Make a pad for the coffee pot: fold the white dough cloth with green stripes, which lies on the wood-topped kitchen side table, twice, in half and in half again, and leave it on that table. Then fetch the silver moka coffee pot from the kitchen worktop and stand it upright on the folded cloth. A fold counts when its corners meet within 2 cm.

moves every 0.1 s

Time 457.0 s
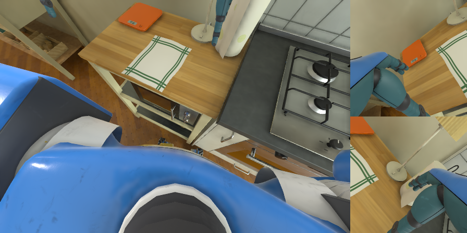C569 R531558342500600500527500596096t515488623i521606624m504606625e603521288 L420546353500600500473500404096t515512623i521394624m504394625e371548281 E515569

R501499499 L501498498
R501497499 L501497498
R501493498e499495501 L501493499e500495500
R501488498e500490501 L501488499e500489500
R501483498e500484501 L501482498e500484500
R501479498e499480500 L501478498e500480500
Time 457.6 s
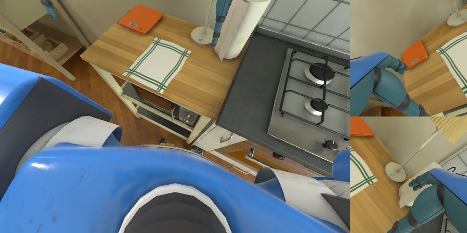C569 R531558342500600500527500596096t515488623i521606624m504606625e603522288 L420546353500600500473500404096t515512623i521394624m504394625e371549281 E515569

R500473499e498477500 L500473498e500475501
R501473499e498478500 L500473499e500475501
R501475499e499479500 L501475499e500477501
R501479498e500481501 L501479499e500481500
R501479498e500479501 L501478498e500480500
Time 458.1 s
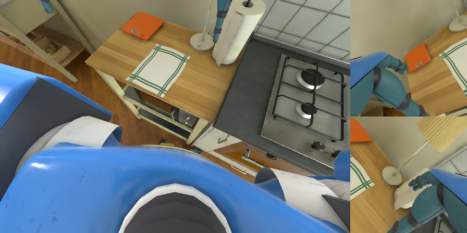C569 R531556342500600500527500596096t515488623i521606624m504606625e603520288 L420544353500600500473500404096t515512623i521394624m504394625e371546281 E515569

R501476498e499477501 L501475498e500477500
R501476499e499477501 L501476498e500477500
R501474499e499477501 L501474498e500476500
R501474499e499476501 L501474498e500475500
R501474498e499476500 L501474499e500475500
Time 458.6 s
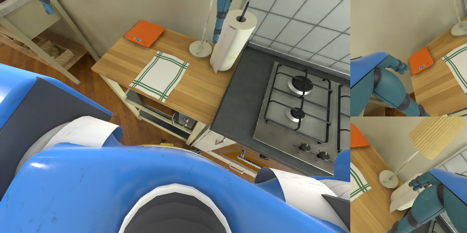C569 R531556342500600500527500596096t515488623i521606624m504606625e603520288 L420544353500600500473500404096t515512623i521394624m504394625e371547281 E515569

R501478498e499479500 L501478499e500479500
R500481498e499482501 L501481498e500482500
R500480499e499481501 L501479498e500481500
R501480499e500481501 L500480498e500481500
R501477498e500479501 L500477498e500478500
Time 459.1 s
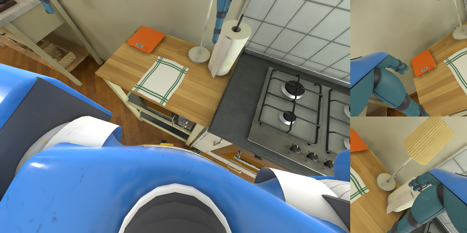C569 R531556342500600500527500596096t515488623i521606624m504606625e602520288 L420544353500600500473500404096t515512623i521394624m504394625e371547281 E515569

R501475498e500477501 L501475498e500476500
R501475498e499476501 L501474498e500475500
R501475498e499476500 L501474498e500475500
R501478498e499479500 L501477499e500479500
R501479499e499481501 L501479499e500481501
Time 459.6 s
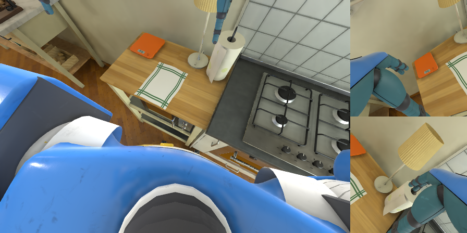C569 R531556342500600500527500596096t515488623i521606624m504606625e603520288 L420544353500600500473500404096t515512623i521394624m504394625e371546281 E515569

R501479499e500481501 L501479499e500480500
R501480499e500480501 L501480498e500480499
R501484498e500482501 L501483498e500483499
R501489498e500489501 L501489498e500490499
Re499496501
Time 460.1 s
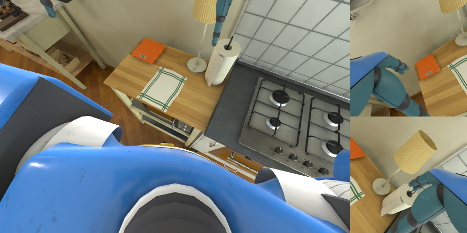C569 R531558342500600500527500596096t515488623i521606624m504606625e603521288 L420546353500600500473500404096t515512623i521394624m504394625e371548281 E515569

hold
hold
hold
R501498498
L501497497
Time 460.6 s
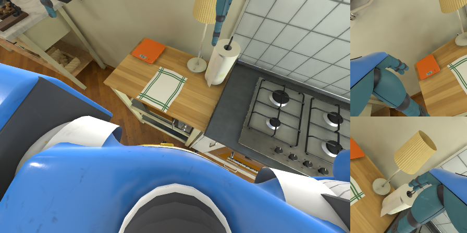C569 R531558342500600500527500596096t515488623i521606624m504606625e603521288 L420546353500600500473500404096t515512623i521394624m504394625e371548280 E515569

B500503499
B501511496
B501523492
B502534488
B503544484
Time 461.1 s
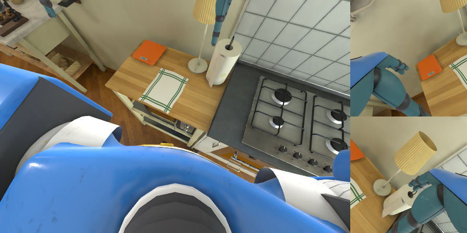C569 R530558343499600500527500596096t515488623i521606624m504606625e600521290 L419545353499600500473500404096t515512623i521394624m504394625e369548280 E515569

B503553481
B503559479
B504563478
B505566477
B505566476
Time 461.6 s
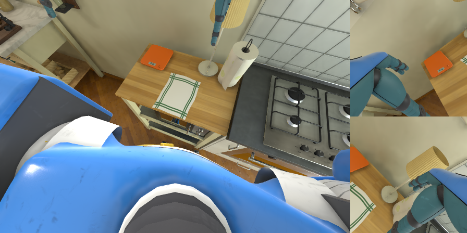C569 R531558342500600500527500596096t515488623i521606624m504606625e605521289 L420546353501600500473500404096t515512623i521394624m504394625e374549278 E515569

B505565476
B504561478
B504557480
B503550482
B502542485
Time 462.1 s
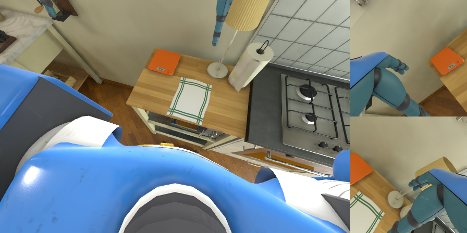C569 R532558342501600500527500596096t515488623i521606624m504606625e607521287 L421546353501600499473500404096t515512623i521394624m504394625e375548279 E515569

B502531488
B501520493
B500508497
hold
hold
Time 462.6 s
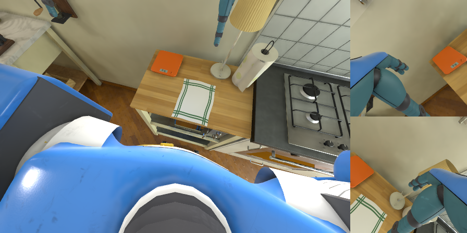C569 R533558342500600500527500596096t515488623i521606624m504606625e606521286 L422546353500600500473500404096t515512623i521394624m504394625e373547280 E516569

hold
hold
hold
hold
hold
